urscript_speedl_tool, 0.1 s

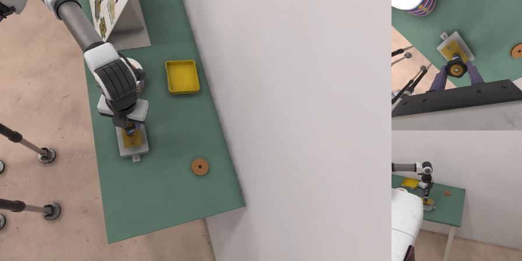R -93 670 269, 0 100 0, 99 0 -17, 45. Camera 805, 14 92 35, 99 -15 0

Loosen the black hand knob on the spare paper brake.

speedl(in_tool([0.000, 0.000, 0.000, 0.00, 0.00, 0.00]), a=5)
rq_move(127)
